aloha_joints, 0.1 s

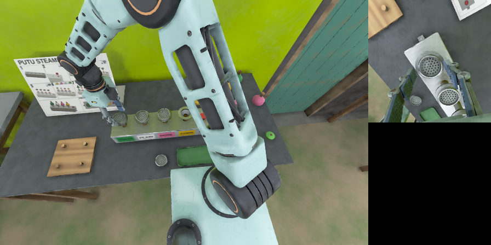R joints -30 37 27 98 -20 50 -12, 362 392 976, 0 0 -100, 97 -23 0, 67. Torso joints 411. Base. Head -4 60. Camera -13 130 1530, 50 -4 -87, -8 -100 0
[-0.524, 0.642, 0.464, 1.706, -0.354, 0.880, -0.206, 0.49, 0.411, 0.000, 0.000, 0.000, -0.078, 1.050]

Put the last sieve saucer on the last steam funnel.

[-0.505, 0.560, 0.480, 1.806, -0.333, 0.866, -0.200, 0.49, 0.411, 0.000, 0.000, 0.000, -0.078, 1.050]
